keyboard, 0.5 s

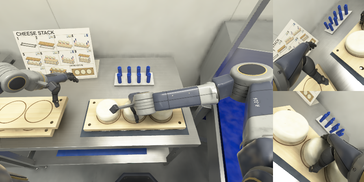R -11 566 330, 1 100 -3, -23 4 97, 96, tips 16 -16 120, 21 109 122, 4 105 126, -13 102 121, -28 101 104. L -312 474 364, 0 100 0, -27 0 -96, 96, tips 15 25 115, 21 -119 116, 5 -120 117, -12 -120 114, -28 -116 93. Base. Head 0 52. Camera 637, 0 78 62, 100 0 0

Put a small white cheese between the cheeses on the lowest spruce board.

R> f3 thumb 1 -25 -7 index 1 28 -9 middle -1 14 -3 ring 0 5 0 little 0 2 -2
